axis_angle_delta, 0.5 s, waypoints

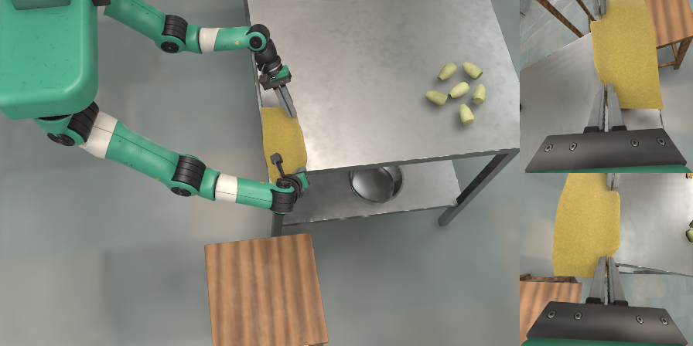R 527 -219 852, 34 58 -74, 91 0 42, 4. L 526 -31 852, 34 -59 -73, -91 0 -42, 4. Base. Camera 327 -836 2316, 5 39 -92, 99 -12 1

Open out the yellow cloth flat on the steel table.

right position: 2.0 -0.1 -0.2; rotation: -0.44 -0.82 -0.37 1.4; gripper: 0.0
left position: 2.0 0.1 -0.1; rotation: 0.52 -0.72 0.45 1.4; gripper: 0.0
base: 0.0 0.0 0.0
